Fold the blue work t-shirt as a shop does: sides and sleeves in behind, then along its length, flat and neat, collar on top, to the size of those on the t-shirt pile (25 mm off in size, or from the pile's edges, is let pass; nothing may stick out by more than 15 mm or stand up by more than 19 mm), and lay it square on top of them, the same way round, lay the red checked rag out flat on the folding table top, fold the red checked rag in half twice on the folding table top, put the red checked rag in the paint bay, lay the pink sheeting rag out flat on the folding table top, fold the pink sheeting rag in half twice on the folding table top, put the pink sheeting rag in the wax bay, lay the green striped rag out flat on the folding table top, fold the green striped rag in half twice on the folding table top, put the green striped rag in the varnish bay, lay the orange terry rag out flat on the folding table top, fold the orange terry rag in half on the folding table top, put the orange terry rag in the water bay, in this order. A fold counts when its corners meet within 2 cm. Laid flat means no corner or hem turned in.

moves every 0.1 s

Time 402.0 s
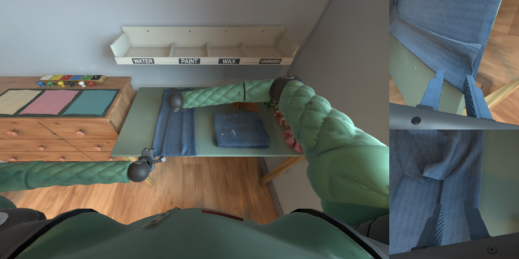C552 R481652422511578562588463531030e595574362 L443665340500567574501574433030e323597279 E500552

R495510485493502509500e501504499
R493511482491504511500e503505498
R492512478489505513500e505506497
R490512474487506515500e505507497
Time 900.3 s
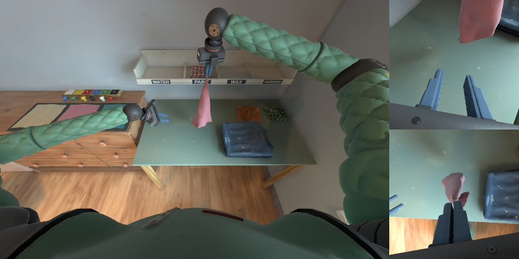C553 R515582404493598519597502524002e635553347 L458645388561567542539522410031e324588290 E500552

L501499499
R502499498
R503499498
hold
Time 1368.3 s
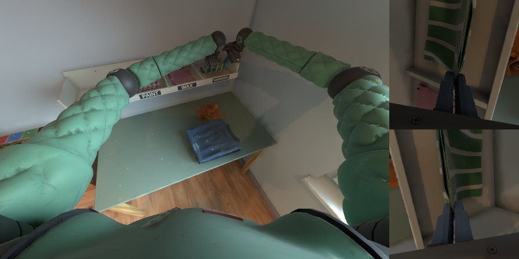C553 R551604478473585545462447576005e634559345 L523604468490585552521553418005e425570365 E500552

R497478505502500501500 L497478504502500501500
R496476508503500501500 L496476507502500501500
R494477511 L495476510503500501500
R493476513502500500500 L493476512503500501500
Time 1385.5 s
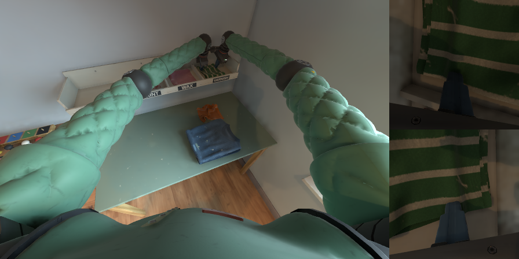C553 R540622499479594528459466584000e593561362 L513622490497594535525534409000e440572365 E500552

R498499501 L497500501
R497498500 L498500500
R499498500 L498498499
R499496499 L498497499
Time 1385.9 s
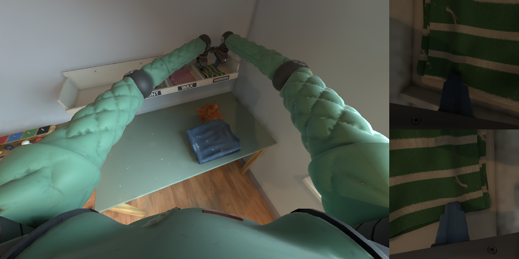C553 R540622500479594528459466584000e591562363 L512622490497594535525534409000e441572365 E500552

R499491498 L498492499
R499485498500500500514 L499487499500500500514
R499480497501500500508 L499480498502500500508
R499476497503500501509e484492504 L499476497503500501512
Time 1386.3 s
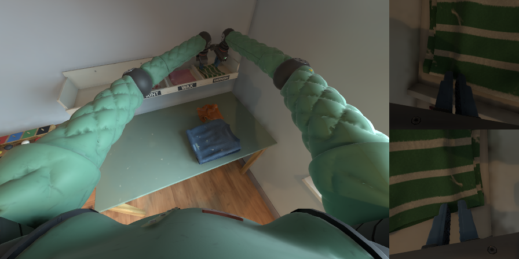C553 R540618500479594528459465584014e592560362 L512618491497593536525535410014e440570365 E500552

R500471496504500501500 L499471496503500501500
R500467495503500501514 L501468494503500501514
R501466494503500501500 L501466493503500501500e510484502
R500465493503500501509 L501465493503500501509
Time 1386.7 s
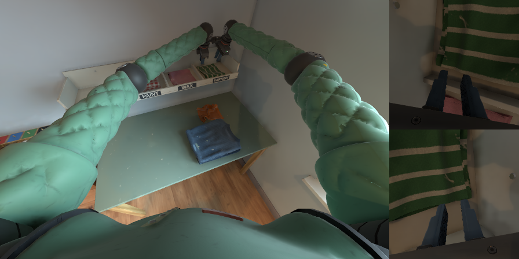C553 R540605499477592533459460582021e600554361 L513605489495591540524540412021e436565366 E500552

R502461491503500501500 L502462492503500501500
R501461490503500501500e498490501 L503463490503500501500
R501476492502500501500e492495503 L502477492
R499489496e483500507
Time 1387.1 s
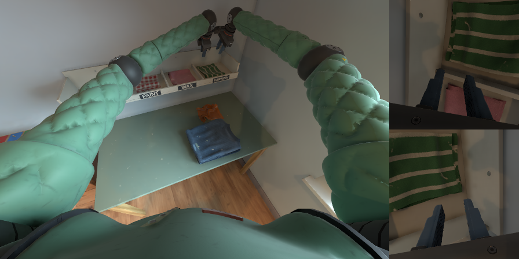C553 R541591496476590537460456581030e607548359 L514591486494590544523544413030e433559367 E500552

hold
hold
hold
hold
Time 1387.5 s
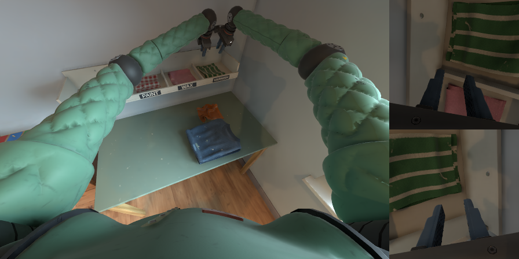C553 R541591496476590536460457581030e607547359 L514591486494590543523544413030e433559367 E500552

hold
R500497496
hold
hold
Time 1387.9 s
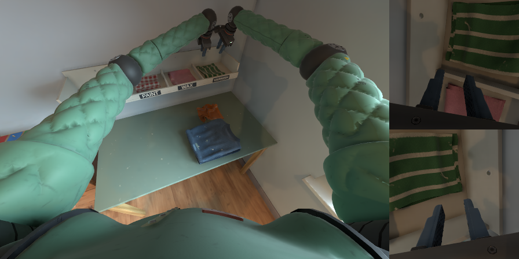C553 R542591496476590537460456581030e608547359 L514591486494590544523544413030e433559367 E500552

hold
R502491489500503500504 L500492489501501500500
R506483477499505500500 L503484477502502501505
R512476466499508501500 L505477463503503502500
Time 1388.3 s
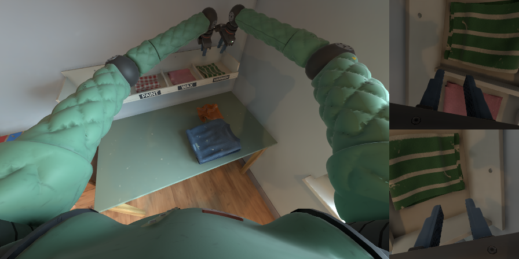C553 R543588491477590537463457582034e614546355 L514588481494589545522545414031e429559366 E500552

R515475459498510501500 L507475454503504502500e484499498
R518478457498511501500 L505479452502504502500e484498498
R515483459498511501505 L504484455502504502500
R514490463497512501500 L503491458502505502500
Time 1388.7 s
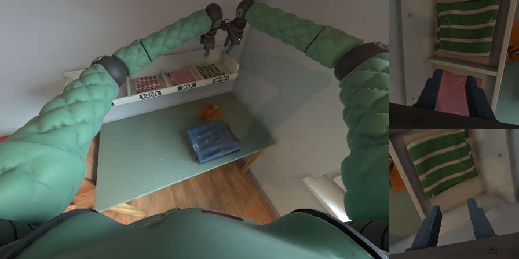C553 R550580475482590539478458588039e631543348 L517580463494586550515550415035e417559366 E500552

R512494467497512501500e515498491 L501495461502505502500
R511497469496512502500e514498490 L500498462503506502500
R511499469496513503505 L500500460504508501500
R511507468495514503500 L498507459504511500500
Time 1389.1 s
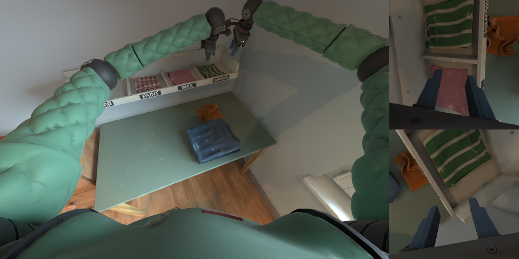C553 R556579461487592537497462592044e642540340 L518579446497584555505555417035e407561364 E500552

R510512468495514504500 L497510459504512499500e475513491
R510521468495515504500 L496521458504513500500
R511526469494515504504 L496526458505513500500
R509529474494515504500 L494530463505513499500
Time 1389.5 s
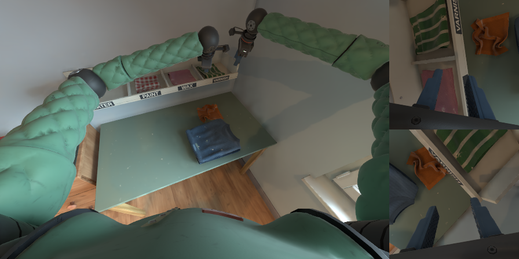C553 R561588448489594533520469593048e651545333 L517588429508579561490561421035e394569359 E500552

R507531479495515505500 L492531469505513499500
R504531486495515504500 L490533478504513499500
R502532491495514504504e496515503 L490533485504513499500
R500532495495514503500 L488533490504513498500
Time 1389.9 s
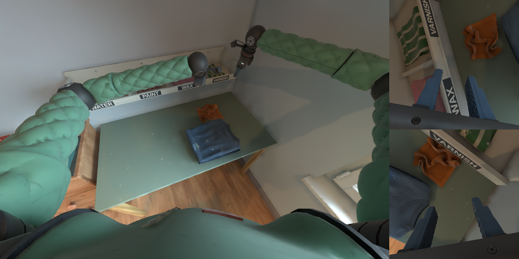C553 R563602442490595529542478588052e654551330 L513603419521575563476567429035e381578351 E500552

R500533497495514502500 L487535492504514497500
R498536499496513502500 L486539494504513497500
R498540500496513502504 L485542495504513497500
R497542500496513502500e484519512 L485545496504514497500e478518479
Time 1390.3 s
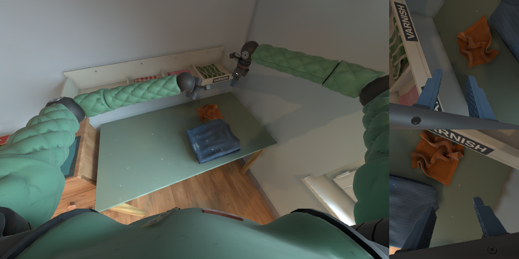C553 R564619442492597524561486578056e652559332 L508620417537570562465572440035e368588341 E500552

R497542499496513501500 L486545497504513498500e481515481
R498542499496514501500 L488546497503513498500e486515483
R498542500496513502504 L491545498503513497500e490514486
R498541501496513502500 L494545500504513497500e494512490
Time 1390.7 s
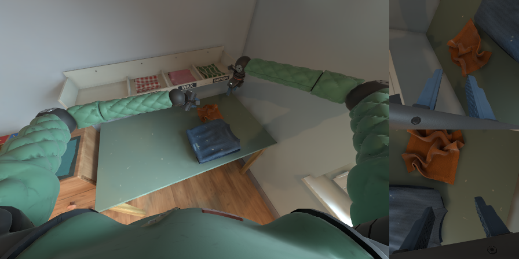C553 R563638443494598519575492565060e648565335 L503640416551565557457576451035e361594333 E500552

R499542501496513502500 L495546501504513497500
R498540500496511501500 L497544503503512497500
R496538499496508500500 L497542505501511498500
R495537501497507499500 L496540508500511499500
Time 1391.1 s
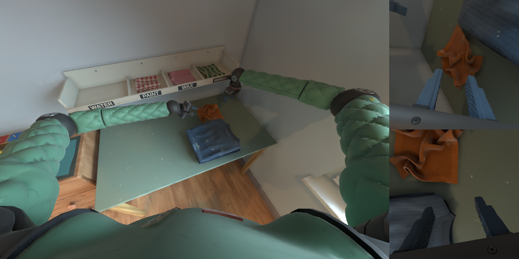C553 R563657444495599513585498552060e642574337 L502661418563561549452579463035e360596331 E500552

R495536502497507499503e474520513 L496538510501510499500
R497528502498505500500e478515511 L496529508501507499500
R498518501499503500500 L497520506500505499500
R498514499499503499500 L499515503500505500500
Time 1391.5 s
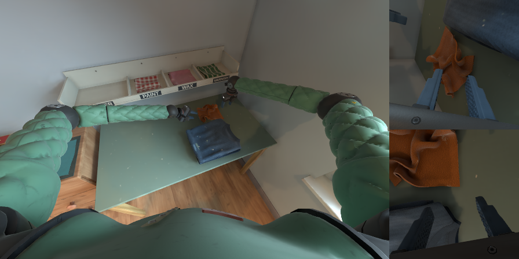C553 R561670445496599510589499545063e637580339 L500675422569559541450581469035e365590337 E500552

R498514500499503499500 L502516500500505500500
R498514501499503500500 L502517501499505499500
R498515502499503500500 L499518507500504499500
R498516501498503500500 L494516515501503501500e560445542
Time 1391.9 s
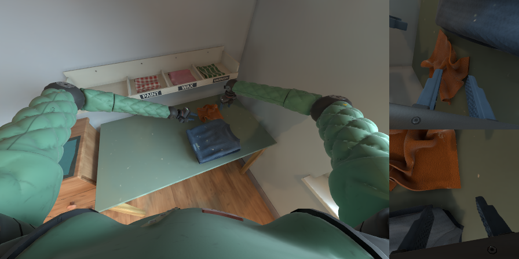C553 R560678446497600508591499541063e633584341 L500683426573558536449582473035e377572351 E500552

R497517501498503500500 L497517511501504501500e558467533
R496515501499503499500 L500517508500505500500e550486523
R496515500499503499500 L500518507500505500500e544500517
R495515500499503500500 L500517507500505500500e539508513
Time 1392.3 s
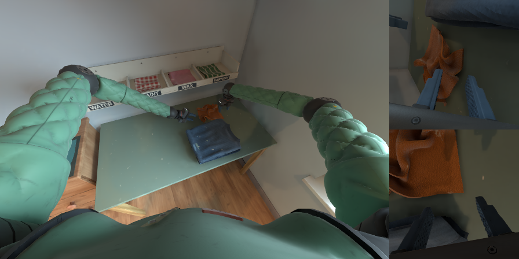C553 R559685446498600505593500537063e627588342 L499691431575557532447582478035e392563359 E500552

R497510500499502500500 L500511504500503500500
hold
L499499498
hold
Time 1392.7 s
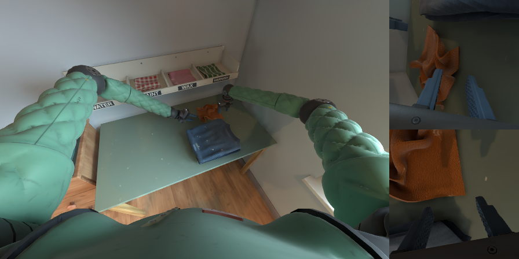C553 R559689447498600504594500535063e626590342 L499694432576557529446582479035e396565360 E500552

hold
hold
R499499500
L499500499
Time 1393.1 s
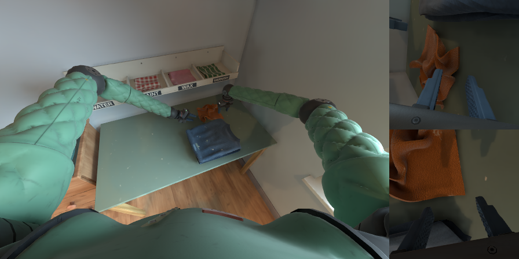C553 R559689447498600504594500535063e626590343 L499694433576558530446582479035e396565360 E500552

R499498500 L499500499
hold
hold
hold
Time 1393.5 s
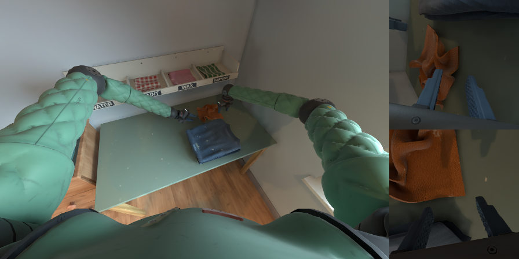C553 R558689447498600504594500535063e625590343 L499694433576558530446582479035e396565360 E500552

R499498499501497500500 L501498499499497501503
R499499499501494499500 L504496501497493502506e507505501
R499499499501490499500 L506494503495489503500e506507501
R499499500501487499503 L508494503493487504504e507508501
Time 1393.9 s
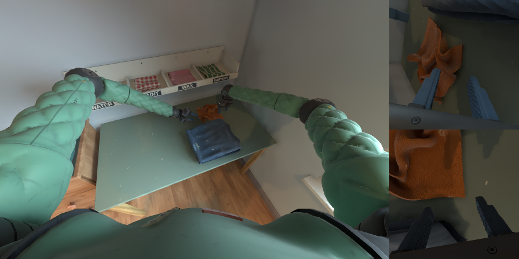C553 R558689447498600505589499546063e625590343 L501692434570562535446578468045e393567359 E500552

R500499501501486499500 L510495502492485504500
R499499501501486499497 L511496501492485505504
R498500500501486500500 L509497501492486505500
R498500501501486500493 L508495503492485505503e508525497
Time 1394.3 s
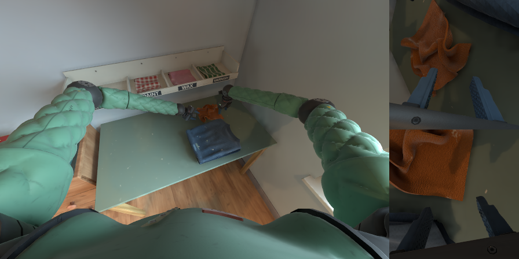C553 R558690448498600506577498564059e625590343 L505691437556572541450569447052e389577355 E500552

R500500501501486499500e487502507 L508497502493485504500e511523498
R500500501501486499500 L507497502493485504504
R500500501502486499500 L507496503493485505500
R499501501502486499500 L507499501493485505500
